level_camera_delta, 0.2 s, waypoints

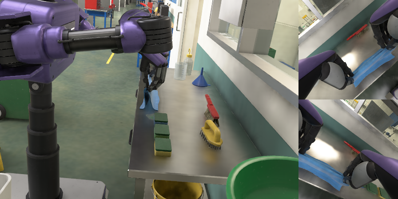R 47 473 1433, -8 100 1, 99 8 -13, 0, tips 26 67 218, 37 92 220, 7 89 220, -22 88 213, -48 91 191. L 52 473 1689, -21 98 -1, -97 -20 12, 0, tips 27 -66 218, 38 -91 221, 7 -88 218, -22 -88 213, -48 -92 191. Camera 1462, 3 36 93, 100 -9 0

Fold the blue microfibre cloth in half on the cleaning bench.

R451480502499500508501t503526491i498484494m501492496 L453479503500501513500t501474490i497517494m500504497
